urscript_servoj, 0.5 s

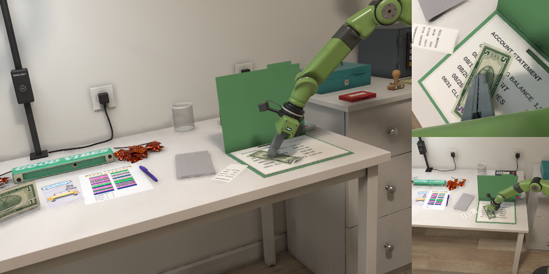R joints 22 76 59 -15 19 10, 597 -250 4, 42 -22 -88, -46 -89 0, 0. Camera 1174 762 439, -34 -89 -29, -92 38 -10
servoj([0.3783, 1.3243, 1.0355, -0.2554, 0.3398, 0.1674])
rq_move(255)

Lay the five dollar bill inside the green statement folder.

servoj([0.3886, 1.2318, 1.1168, -0.1949, 0.3277, 0.0475])
rq_move(157)
